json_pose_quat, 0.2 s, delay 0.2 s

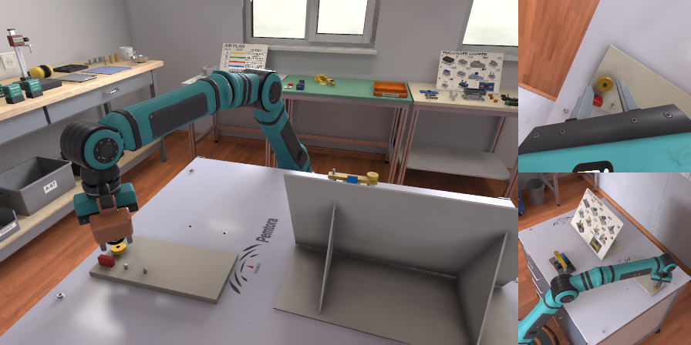R 913 -243 47, 0 0 -100, -72 69 0, 42. Base. Camera 1367 232 520, -84 -28 -47, -31 95 0
{"arm": {"position": [0.913, -0.243, 0.047], "rotation": [0.002, -0.393, 0.920, 0.001], "gripper": 0.042}, "base": [0.000, 0.000, 0.000]}

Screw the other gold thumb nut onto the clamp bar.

{"arm": {"position": [0.913, -0.243, 0.030]}}
